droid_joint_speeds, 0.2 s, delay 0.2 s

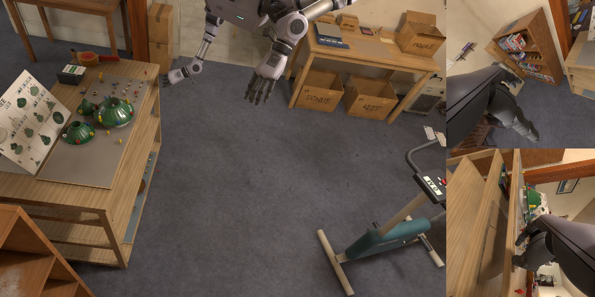R joints -41 2 76 -120 -40 97, 171 -333 904, 17 -72 -68, 98 3 20, 10, tips 15 29 125, 22 64 126, 5 44 74, -11 40 66, -27 37 59. L joints -5 128 127 86 -36 55, 488 386 1467, 0 0 -100, -100 0 0, 96, tips 15 12 123, 26 -105 124, 5 -106 125, -16 -106 122, -40 -102 103. Torso joints 804. Base. Camera 1252 669 2083, -58 -28 -76, -57 81 14

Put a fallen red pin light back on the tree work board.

[0.02, 0.02, 0.05, -0.10, 0.22, 0.01, 0.89, 0.000, 0.000, 0.000, 0.000, 0.000, 0.000, 0.000, 0.000, 0.000, 0.000, 0.000, 0.000, 0.000, 0.000, 0.000, 0.00, 0.00, 0.00, 0.00, 0.00, 0.00, 0.00, 0.000, 0.000, 0.000, 0.000, 0.000, 0.000, 0.000, 0.000, 0.000, 0.000, 0.000, 0.000, 0.000, 0.000, 0.000, 0.000, 0.000, 0.000, 0.00]
